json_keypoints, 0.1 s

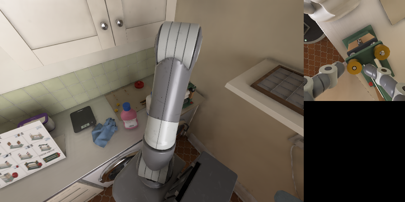R 276 -472 230, 2 -2 -100, 64 -77 3, 33, tips 0 -29 176, 30 121 161, 0 27 178, -30 122 160. Base. Head -49 49. Camera -9 98 861, 43 -49 -76, -75 -66 0
{"arm": {"points": [274.2, -469.3, 350.2, 259.3, -451.9, 229.5, 293.1, -492.2, 231.0], "thumb": [0.0, -29.0, 176.3], "index": [30.3, 120.7, 160.6], "middle": [0.0, 26.9, 178.4], "ring": [-30.3, 121.9, 159.5]}, "base": [0.0, 0.0, 0.000], "head": [-0.849, 0.860]}

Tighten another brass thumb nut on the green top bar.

{"arm": {"points": [273.4, -470.3, 349.1, 253.2, -459.3, 228.4, 299.4, -484.9, 229.9], "thumb": [0.0, -29.1, 176.2], "index": [30.3, 123.9, 157.3], "middle": [0.0, 26.4, 178.3], "ring": [-30.3, 125.9, 155.6]}, "base": [0.0, -0.1, 0.000], "head": [-0.847, 0.861]}
